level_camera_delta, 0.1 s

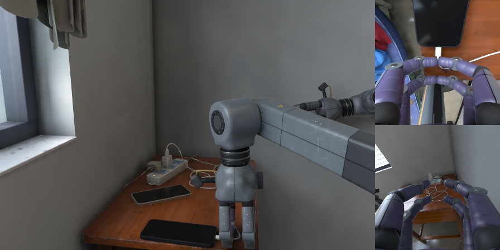R 324 206 1056, -98 18 9, 13 27 95, 29, tips 22 -25 176, 22 24 176, -22 24 176, -22 -24 176. L 109 388 611, 8 100 -2, 22 0 98, 0, tips 22 9 155, 22 -8 155, -22 -8 155, -22 8 155. Camera 1132, 0 21 98, 100 0 0

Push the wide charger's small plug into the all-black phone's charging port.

R500500500500500500501t500500500i500500500m500500500r500500500 L500500500500500500522t500512501i500486501m500488500r500512501
